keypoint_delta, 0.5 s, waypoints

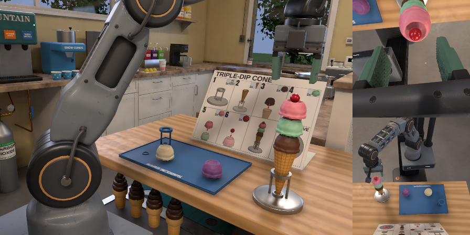R 262 63 614, 0 100 0, 84 0 -54, 66. Base. Camera 374, 1 26 96, 100 -4 0

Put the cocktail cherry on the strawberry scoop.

R471483473490500506509500494 B500500500
